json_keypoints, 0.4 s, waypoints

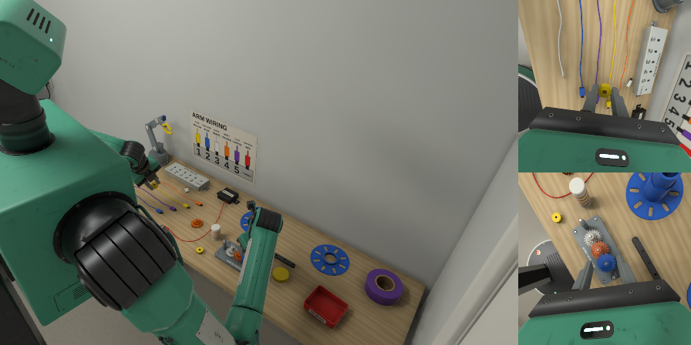R 526 -79 86, 9 40 -91, 97 -22 0, 46. L 479 400 109, 38 14 -92, 93 -1 38, 25. Base. Camera -59 -610 970, 61 53 -59, 68 -73 5
{"right": {"points": [514.9, -126.0, 196.2, 493.6, -71.2, 86.5, 557.5, -85.8, 86.4]}, "left": {"points": [433.6, 382.7, 218.8, 499.5, 399.4, 117.4, 458.2, 399.7, 100.4]}, "base": [0.0, 0.0, 0.000]}

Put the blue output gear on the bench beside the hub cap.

{"right": {"points": [513.4, -126.8, 166.1, 493.4, -71.3, 56.6, 557.2, -86.2, 57.0]}, "left": {"points": [433.6, 382.8, 218.8, 493.7, 399.6, 115.1, 463.9, 399.8, 102.8]}, "base": [-0.1, 0.0, 0.000]}
